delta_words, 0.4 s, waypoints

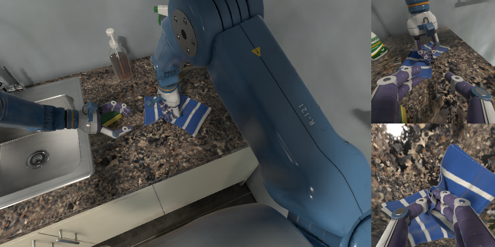R -52 606 459, 1 100 0, -63 0 77, 0, tips 0 -9 146, 12 4 147, -12 5 148. L -195 549 393, 85 44 30, 25 18 -95, 45, tips 0 32 145, 12 -30 147, -12 -31 146. Camera 631, 1 82 57, 100 -1 0

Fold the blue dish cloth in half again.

R left 17 near 6 cw 17t500530481i500477487m500475485 L right 0 open 1t500500500i500500500m500499500
